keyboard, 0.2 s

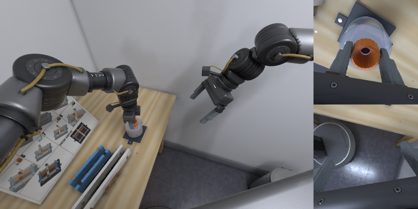R 159 430 360, -50 87 -7, -14 0 99, 110. L -119 613 417, 0 100 0, 2 0 100, 43. Base. Head -14 49. Camera 709, 0 75 66, 100 0 0

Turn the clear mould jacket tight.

L> a1 e9 x10
